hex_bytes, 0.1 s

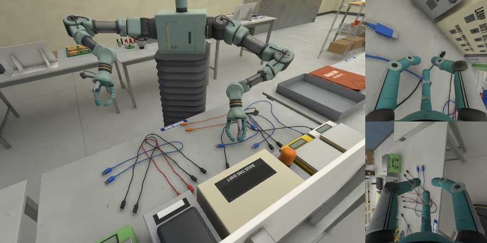R -405 444 705, -9 67 -74, 8 74 67, 27, tips 0 -21 146, 19 11 147, -18 11 147. L 237 609 603, -1 69 -73, -1 -73 -69, 27, tips 0 21 147, 19 -11 147, -18 -11 147. Base. Camera 670, -3 63 77, 100 4 0

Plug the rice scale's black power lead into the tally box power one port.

80E7FE811800800800CF88008008008008008008008008007F4805809800800800CFD8008008008008008008008008008C36E6864
